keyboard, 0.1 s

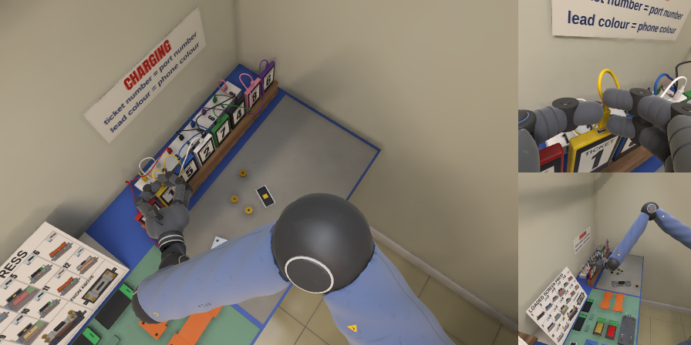R -258 867 306, -30 27 92, 93 -14 34, 0, tips 0 -13 157, 15 7 161, -15 13 160. Base. Camera 1880, 1 94 35, 100 -1 0

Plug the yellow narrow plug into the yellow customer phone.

> x1
